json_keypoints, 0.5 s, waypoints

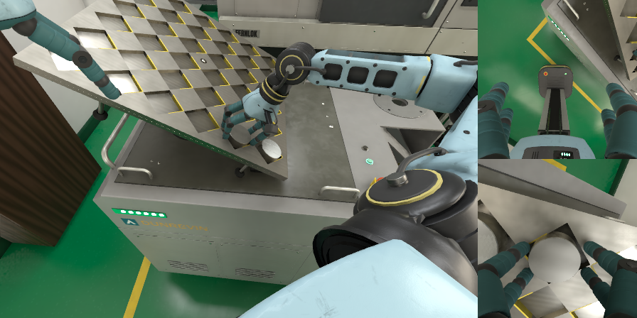R 452 -331 1029, 35 35 -87, 40 78 48, 63, tips 19 -40 131, 19 39 131, -19 38 131, -19 -39 131. L 411 -20 1289, 0 0 -100, 0 -100 0, 112, tips 19 66 131, 19 -66 131, -19 -66 131, -19 66 131. Camera 113 -51 1445, 50 -41 -77, -63 -77 0
{"right": {"points": [410.4, -372.5, 1133.0, 435.5, -363.0, 1008.9, 468.9, -298.0, 1048.5], "thumb": [18.9, -40.2, 131.1], "index": [18.6, 39.0, 131.4], "middle": [-18.6, 38.2, 131.2], "ring": [-18.6, -39.0, 131.1]}, "left": {"points": [411.3, -20.0, 1409.0, 411.3, -85.7, 1288.9, 411.1, 46.0, 1289.1], "thumb": [18.6, 66.1, 131.0], "index": [18.6, -66.1, 131.0], "middle": [-18.6, -66.1, 131.1], "ring": [-18.6, 66.1, 131.0]}}

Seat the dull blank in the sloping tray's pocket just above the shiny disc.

{"right": {"points": [401.5, -379.3, 1152.6, 421.0, -381.2, 1021.8, 466.2, -294.6, 1074.4], "thumb": [18.9, -53.8, 131.1], "index": [18.6, 53.7, 131.3], "middle": [-18.6, 53.2, 131.2], "ring": [-18.6, -54.2, 131.1]}, "left": {"points": [411.6, -19.5, 1408.8, 411.7, -85.3, 1288.8, 411.5, 46.4, 1288.9]}}
